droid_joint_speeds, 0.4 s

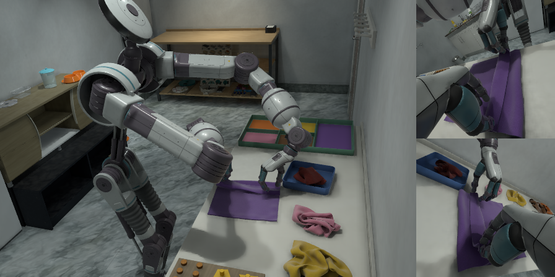R joints 83 21 -110 129 34 -115 144, 416 14 64, 2 -1 -100, 84 -55 2, 0, tips 23 51 151, 30 72 155, 5 69 153. L joints 101 16 -120 70 -41 70 65, 643 -19 52, -3 -2 -100, 86 51 -4, 36, tips 21 -30 154, 30 -86 155, 6 -86 155. Torso joints 530. Base. Camera 716 -1452 1024, -21 87 -45, 98 20 -7

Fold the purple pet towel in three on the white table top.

[0.00, 0.00, 0.00, 0.00, 0.00, 0.00, 0.00, 1.00, 0.000, 0.000, 0.000, 0.000, 0.000, 0.000, 0.000, 0.000, 0.000, -0.05, -0.02, -0.01, -0.05, -0.02, -0.01, -0.03, 0.70, 0.000, 0.000, 0.000, 0.000, 0.000, 0.000, 0.000, 0.000, 0.000, 0.000, 0.000, 0.000, 0.000]
